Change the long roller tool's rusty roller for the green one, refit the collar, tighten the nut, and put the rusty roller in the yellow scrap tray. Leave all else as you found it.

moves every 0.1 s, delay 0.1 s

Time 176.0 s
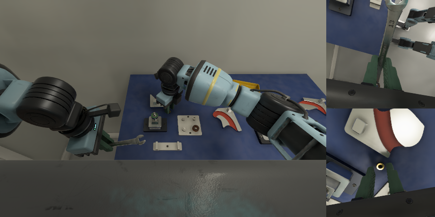C554 R507634345500600500565500576023e571579304 L461605291521598502508500400012e373543280 E500554

R500502500
R499504499
R499505499
R500504500
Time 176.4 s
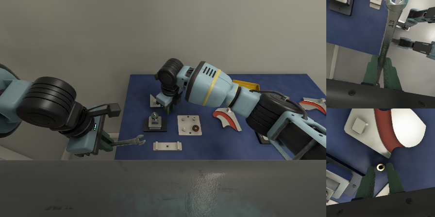C554 R506635345500600500565500576023e571579303 L461605291521598502508500400012e373543280 E500554

R500504501
R500504501
R500504500
R500504500
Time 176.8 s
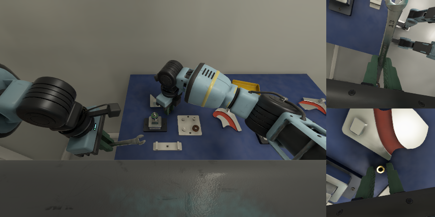C554 R506637345500600500565500576023e571580303 L461605291521598502508500400012e373543280 E500554

hold
R500501500
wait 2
R500500500500500500496
hold
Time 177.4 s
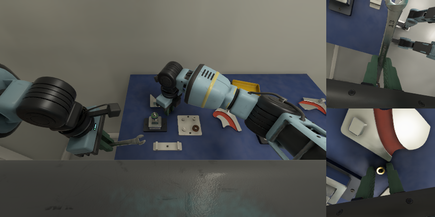C554 R506637345500600500565500576019e571580303 L461605291521598502508500400012e373543280 E500554

R500500500500500500487
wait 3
R500500500500500500494
hold
hold
R500494500
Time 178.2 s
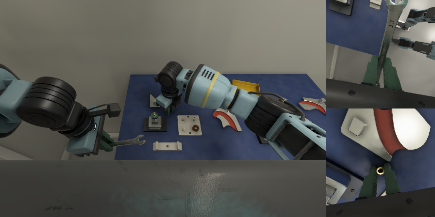C554 R506637345500600500565500576015e571580303 L461605291521598502508500400012e373543280 E500554

R500489500
R499485501
R499484500
R499482499
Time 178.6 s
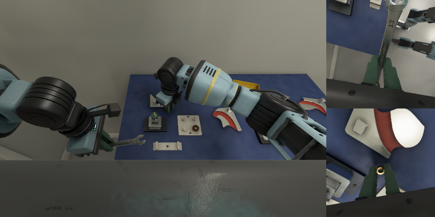C554 R506631345500600500565500576015e571578304 L461605291521598502508500400012e373543280 E500554

R500482499500499500500
R499479499500494500500e503487505
R499478498500489500500
R498477497500487500500
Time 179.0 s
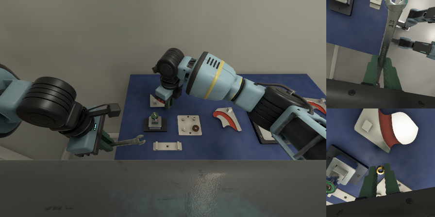C554 R506621345500600500556500583015e572573306 L461605291521598502508500400012e373543280 E500554

R497478496499486500500
R495477495500485500500
R493477493500485500500
R492479492500485500500
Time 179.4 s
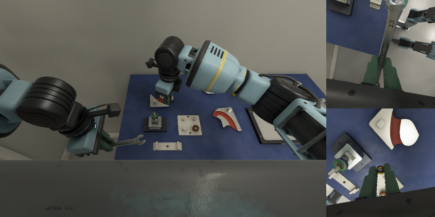C554 R503611342500600500536500593015e572569308 L461605291521598502508500400012e373543280 E500554

R490481490499485500500
R488485487500485500500
R487488485500486500500e495487504
R487493484500486500500e496484504
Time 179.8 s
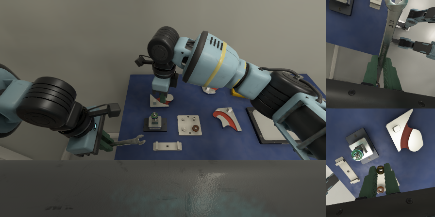C554 R498605336500600500515500599015e570564309 L461605291521598502508500400012e373543280 E500554

R487496485500487500500e495489503
R487501485500489500500
R487504485499492500500
R489507488499496500500
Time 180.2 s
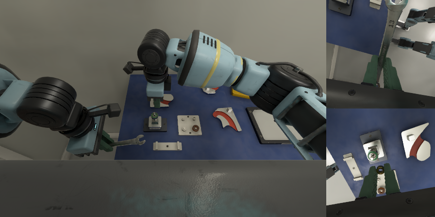C554 R493606331500600500501500600015e567562310 L461605291521598502508500400012e373543280 E500554

R493512492
R497513496
R499511499
R500507500
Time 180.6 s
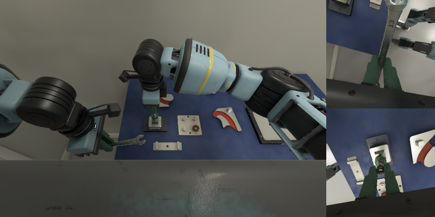C554 R491611328500600499500501600015e565565309 L461605291521598502508500400012e373543280 E500554

R500504500
R501503500501500500500
R501503500
hold
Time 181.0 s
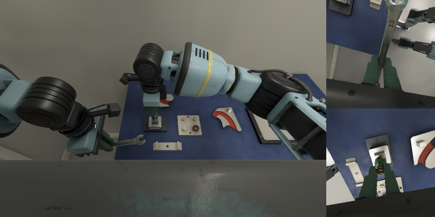C554 R492612328500600500500500600015e566566309 L461605291521598502508500400012e373543280 E500554

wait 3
R500501499
R499502499
hold
R500501500
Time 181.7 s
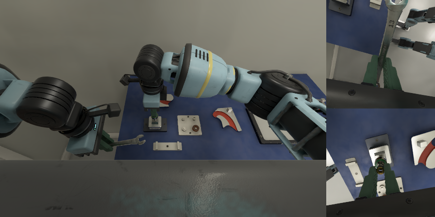C554 R491613328500600500500500600015e566566309 L461605291521598502508500400012e373543280 E500554

R501501500
hold
R500501499
R500502500
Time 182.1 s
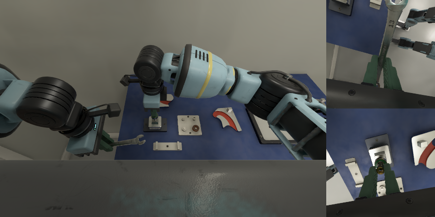C554 R492613328500600500500500600015e566566309 L461605291521598502508500400012e373543280 E500554

hold
R500501500
R500501500
R500502500
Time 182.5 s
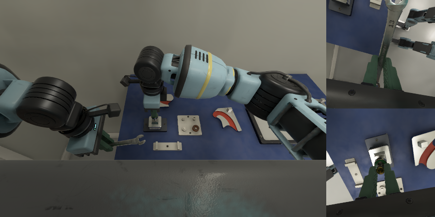C554 R492614328500600500500500600015e566567309 L461605291521598502508500400012e373543280 E500554

hold
hold
hold
R500501500
R500502500
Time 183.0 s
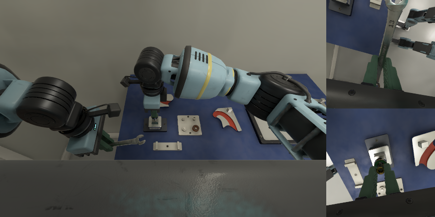C554 R492614328500600500500500600015e566567308 L461605291521598502508500400012e373543280 E500554

R500503500
R500503500
R500503500
R500503500
